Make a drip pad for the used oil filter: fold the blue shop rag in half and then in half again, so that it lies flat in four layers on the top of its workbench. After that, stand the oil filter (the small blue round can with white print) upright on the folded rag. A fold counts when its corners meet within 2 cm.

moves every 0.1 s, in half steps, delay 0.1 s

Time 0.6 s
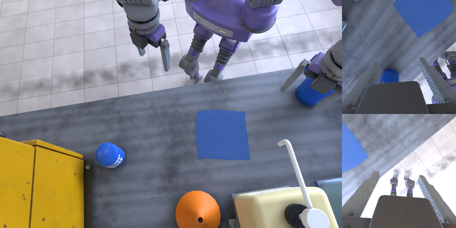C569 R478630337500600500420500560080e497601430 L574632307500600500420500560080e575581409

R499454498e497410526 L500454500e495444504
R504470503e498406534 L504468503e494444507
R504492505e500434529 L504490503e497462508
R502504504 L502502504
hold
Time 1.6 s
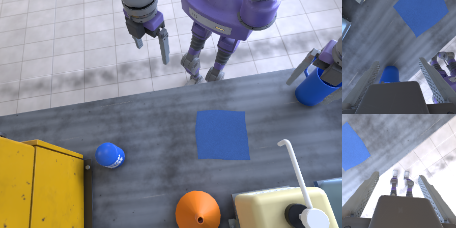C569 R479625336500600499416501554071e497583436 L574627306500600500421500562075e574570410

R536558463495440498500 L475558490500528500500
R537560461495436498500 L473560489500530500500
R536562459495436498500 L472560487500530500500
R536562459495436498500 L472558487500530500500
R536560459494436496500 L473558489500528500500
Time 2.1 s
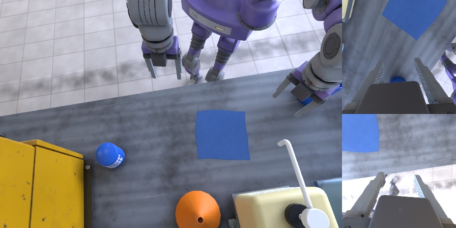C569 R489642326504600496400504499062e499587431 L566643303500600500441500581062e573571407

R537560461496436495500 L473560489500528500500
R537560461496436497500 L473560489500530500500
R535562461495436498500 L474558488500530500500
R535562461494436496500 L474558488500530500500
R535560461494436496500 L473560489500528500500
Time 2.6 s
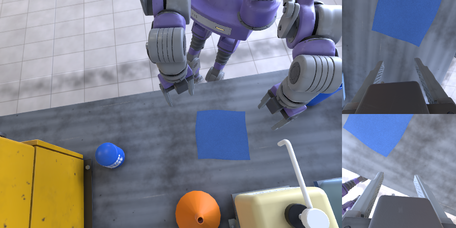C569 R499658315509599495418505443062e500595422 L559659300500600500465500594062e571574401

R537560461495436498500 L473560489500528500500
R537562461495436498500 L472558487500530500500
R535562461495436498500 L473558489500530500500
R535560461494436496500 L473560489500530500500
R536560463494438496500 L474560488501528502500
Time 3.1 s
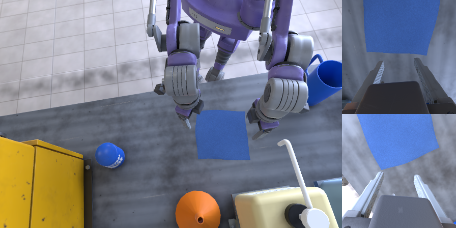C569 R508675305514599497464503407062e503610410 L552675297501600500492500600062e568578393

R534560464495438498500 L474558488501528502500
R524542475497458499500 L481538492500520500500
R511516490497482499500 L492514497
R502500499
hold
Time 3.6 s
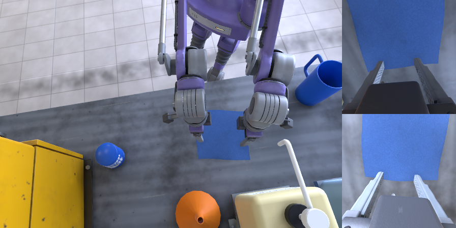C569 R513684300516599499495500400062e505624404 L548684295500600500506500600062e566581388

L500502500
R501514493500498500500 L501516502500496500500
R502530486500494500500 L501534506500494500500
R503534488 L501536506500494500500
R502528495500498500500 L501526502
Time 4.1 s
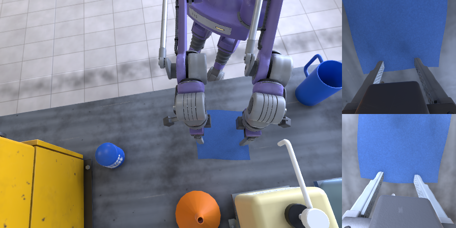C569 R514687298516599500497500400062e506628402 L548688297500600500503500600062e566581387

R500516500 L500514500
hold
hold
hold
R499504498500500500490 L500504500500500500490
R499504498500500500490 L500504500500500500490
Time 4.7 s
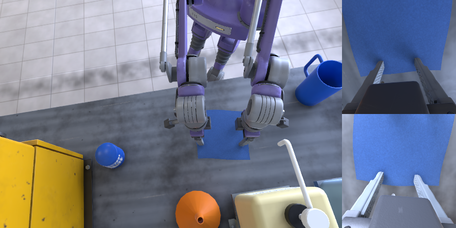C569 R514690298516599500498500400062e506630402 L548690297500600500502500600062e566582386

R499502498500500500490 L500504500500500500490
R499502498500500500490 L501504497500500500490
R499502498500500500490 L501504497500500500490
R499502498500500500490 L501504497500500500490
R499502498500500500490
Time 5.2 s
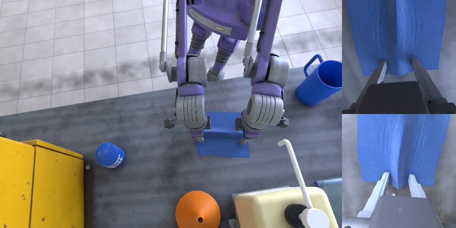C569 R514690298516599500498500400034e506630402 L548690297500600500502500600052e566582386

R499502498500500500490
R499502498500500500490 L499504498500500500490
R499502498500500500490 L500504500500500500490
R499502498500500500490 L500504500500500500490
R499502498501500502493 L501504497500500500490
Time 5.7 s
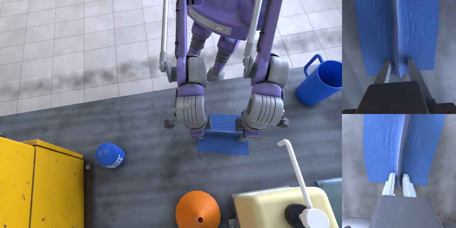C569 R514690298516599500498500400014e506630402 L548690297500600500502500600033e566582386

R499502498501500502495 L501504497500500500490
L501504497500500500490
L500504500500500500492
L500504500500500500493
hold
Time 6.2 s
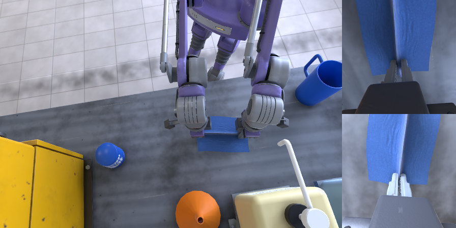C569 R514690298515599500498500400003e506632401 L548690297500600500502500600005e566582386

hold
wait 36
R499476498496500500500 L499478498496500500500
R499450498491500500500 L499450498491500500500
R500434500482500500500 L501434502485500501495
R501434502476500500500 L501434502478500499500
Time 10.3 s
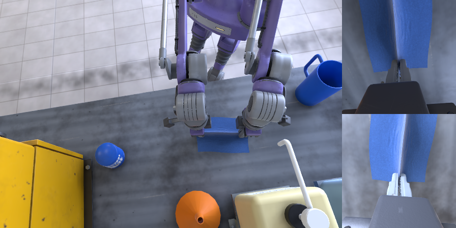C569 R514683297516599495498496400003e505620406 L548683296500600495502505600004e567578393

R501444502470500501500 L501444502470500501500
R501458502467500500500 L501458502465502501500
R501476506464500499500 L500476504465500501500
R499490512464500499500 L500490509464500499500
R498502514465500501500 L501500515464500499500
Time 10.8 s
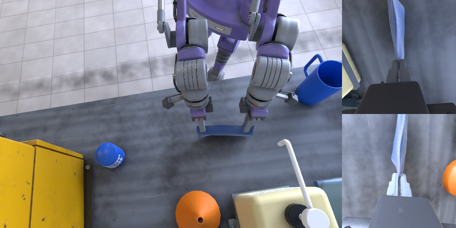C569 R514672298515594470498470405003e504597420 L548672297499596470502530596003e570572407

R500508518465500501500 L500508520465500501500
R502514523465500501500 L501516522465500501500
R500520529467500500500 L502520528465500501500
R501526535469500499500 L501526535467500500500
R500532538471500500500 L501532539469500499500
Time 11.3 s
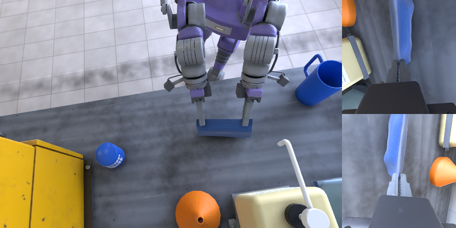C569 R514675304515580441498441419003e503584434 L549675303499581441502559581003e572569420

R500534538476500500500 L500534538476500500500
R500536533480500500500 L500536533482500500500
R500536533487500502500 L499538531487500500500
R500534529491500500500 L500536529491500500500
R500522518496500500500 L500522520496500500500
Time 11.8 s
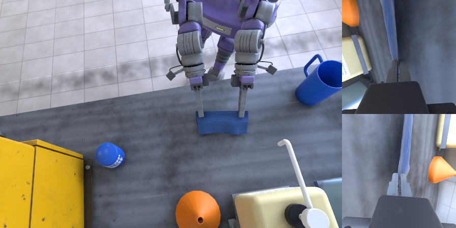C569 R514684314514565425499425434003e503582437 L549685313498565424502576565003e570570414

hold
hold
hold
hold
R500498500500500500519 L502498499500500500519
L500496500
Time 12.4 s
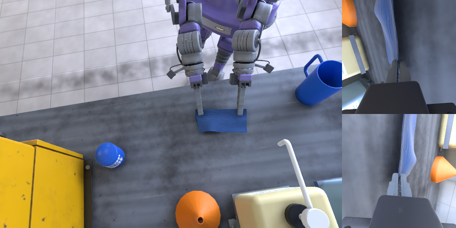C569 R514686316514564425499424435003e503582437 L549686315498564424502576564003e569570413

R500496500 L500494500
R499492503 L501492502
R496480520 L500480520
R494466538 L501466539
R491460551 L500458551
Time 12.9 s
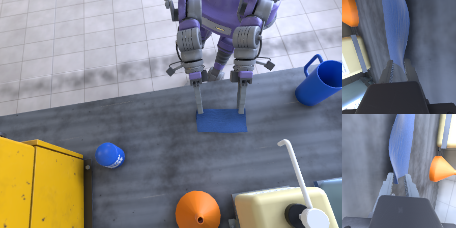C569 R513683318514564425499424435022e503581439 L549683317498565424502576565022e571569418

R492462548 L501462548
R495476527 L500478529
R499492507
R499502498 L501500497
hold
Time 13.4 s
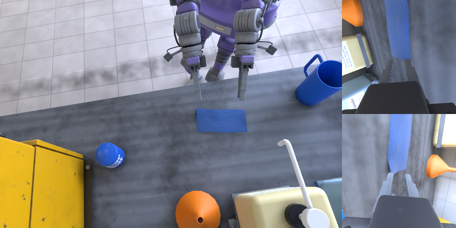C569 R512677326514564425499424435022e503575450 L549677325498565424502576564022e579568435

R502500499502504499540 L504496500
R508502494511524490540 L519482498
R516506486523544483540 L539464493
R523506483528556480540 L549456492
R524506484530560479540 L551454491
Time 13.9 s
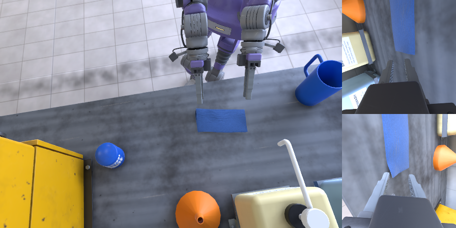C569 R515678324502573432473435429053e505576448 L556670324498565424502576565022e582569445

R524506486531560477527 L551454491
R524506484531560477500 L551454491
R524506486529560477500 L550454490
R525506488529560477500 L549456490
R527506487531560477500 L532470494
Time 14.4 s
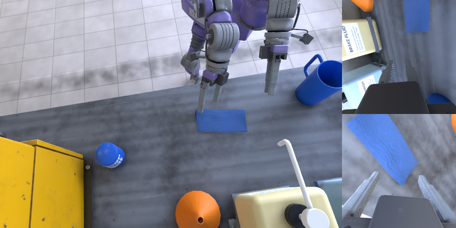C569 R521679320488589455429461441080e510580440 L568659322498565424502576565022e580572458

R529506486531558477500 L513488498
R532506487531558477500 L502500499
R532506487531558477500
R532504487529560477500
R532502487528556480500
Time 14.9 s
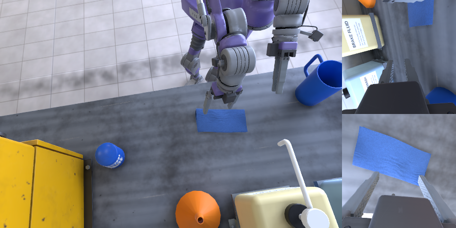C569 R530680316495599491401494487080e515595421 L571657321498565424502576564022e577573461

R521502492520536486500
hold
hold
hold
R498522501
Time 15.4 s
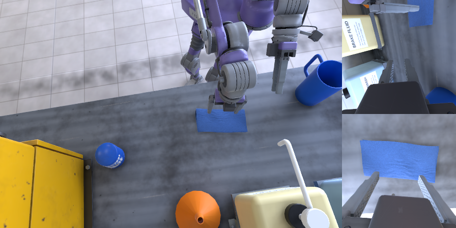C569 R532681315500600501400500503080e515602416 L571657322498564424502576564022e577573461

R496546500500498500500
R494548501
R496534502500498500500
R500518500
hold
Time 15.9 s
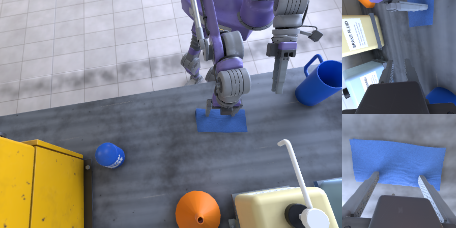C569 R531690316500600500400500502080e515603415 L571657322498564424502576564022e577573461

hold
R500502500
R500502500500500500490
R500502500500500500490
R500502500500500500490
R500502500500500500490
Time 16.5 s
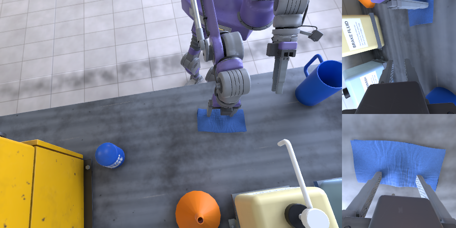C569 R532690316500600500400500502070e515603415 L571657322498564424502576564022e577573461

R500502500500500500490
R500502500500500500490
R500502500500500500490
R500502500500500500490
R500502500500500500490
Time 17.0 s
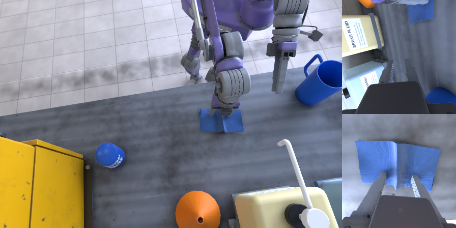C569 R531690316500600500400500502044e515603415 L571657322498564424502576564022e577573461

R500502500500500500490
R500502500500500500490
R500502500500500500490
R499502498500500500490
R502502499500500500490
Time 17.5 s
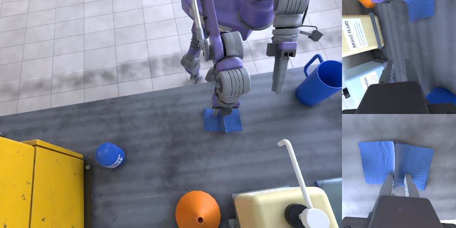C569 R531690316500600500400500502022e515603415 L571657322498564424502576564022e577573461

R502502499500500500490
R500504500500500500492
R499504498500500500493
R499504498500500500495
hold
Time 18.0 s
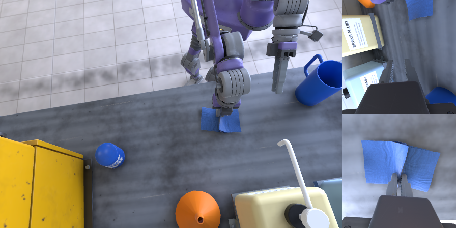C569 R532690316500600500400500502006e515603415 L571657322498564424502576564022e577573461

hold
hold
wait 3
R500476500500500496500
R500448500499500489500
R498434501500500482500
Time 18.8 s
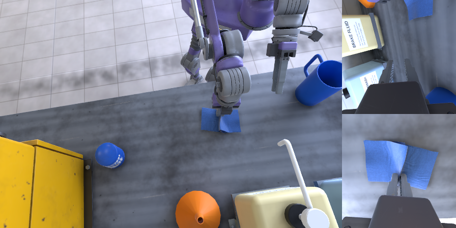C569 R532685316503600500400503502005e514602416 L571657321498564424502576564022e577573461

R498436501500500476500
R500446500499500470500
R500458500499500465500
R495476498501500464500
R488490499501500464500
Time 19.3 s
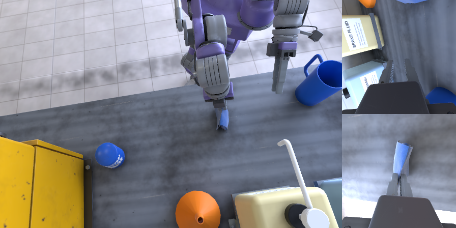C569 R531672316527596500404527501005e509598419 L571657321498564424502576564022e577573461

R485502501501500464500
R482508500499500465500
R478514499499500465500
R471520500501500464500
R465526501499500465500
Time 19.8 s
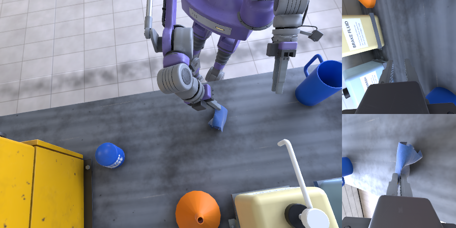C569 R526675316559581500419559501005e498601417 L571657322498564424502576564022e577573461

R461532501499500470500
R461534501500500476500
R465536501500500482500
R470536501500500487500
R471534500501500488500
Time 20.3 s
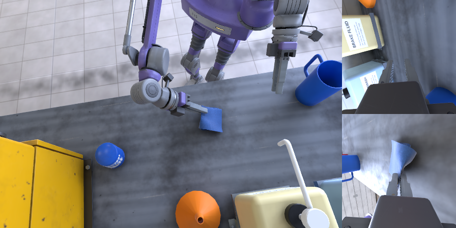C569 R517683316574567499433574501005e491608414 L571657321498564424502576564022e577573461

R480522500501500493500
hold
hold
hold
R500498500500500500517
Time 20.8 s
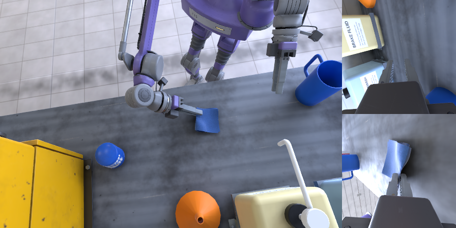C569 R513686316577564499436577501005e488613412 L571657321498564424502576564022e577573461

R500496500
R500496500
R497494499
R480480500
R461466501
